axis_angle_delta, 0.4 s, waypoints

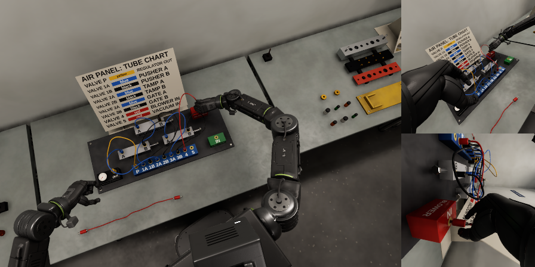R 632 -301 97, 75 14 -65, -6 99 13, 13, tips 12 22 105, 13 57 105, 5 37 61, -8 34 55, -18 33 49. L 431 216 380, -24 -35 -91, -82 57 0, 14, tips 13 -21 104, 13 -58 105, 5 -37 62, -8 -34 56, -18 -33 50. Base. Camera 157 -1 1220, 29 -19 -94, -56 -83 -1

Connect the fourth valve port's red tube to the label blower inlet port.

right position: 0.0 0.0 1.1; rotation: -1.00 -0.06 0.01 5.7; gripper: 1.2; thumb: 0.0 0.0 0.0; index: 0.0 0.0 0.0; middle: 0.0 0.0 0.1; ring: 0.0 0.0 0.0; little: 0.0 0.0 0.0
left position: 0.0 0.0 0.0; rotation: -0.92 -0.36 0.12 0.1; gripper: 1.4; thumb: 0.0 0.0 0.0; index: 0.0 0.0 0.0; middle: 0.0 0.0 0.0; ring: 0.0 0.0 0.0; little: 0.0 0.0 0.0
base: 0.0 0.0 0.0
